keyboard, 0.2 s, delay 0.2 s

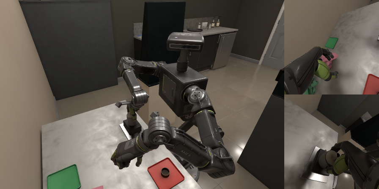R -64 593 708, 0 100 1, -34 -1 94, 52, tips 13 14 124, 23 81 125, 6 80 125, -10 43 56, -22 42 51. L -54 523 358, 0 100 0, 99 0 -13, 50, tips 16 -14 124, 24 -80 125, 6 -80 125, -10 -40 66, -22 -39 60. Base. Camera 1523, 0 53 85, 100 1 0

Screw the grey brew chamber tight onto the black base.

R> a1 w1 e16 x14 thumb -2 -8 1 index 0 4 1 middle -1 3 1
